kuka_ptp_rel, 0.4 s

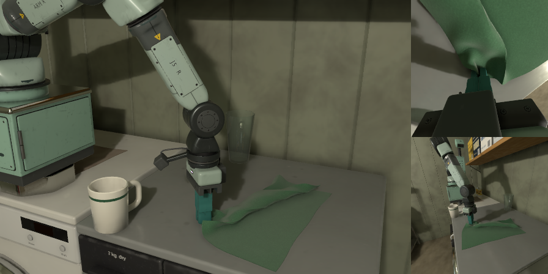R joints 14 64 24 97 -48 29 -3, 495 -1 14, 0 0 -100, 69 -72 0, 4. Camera 820 -673 440, -41 86 -31, 90 43 0

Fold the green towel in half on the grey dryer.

PTP_REL {A1 1.11, A2 -0.85, A3 1.53, A4 -0.77, A5 0.67, A6 2.00, A7 -2.30}
GRIP(4.1)
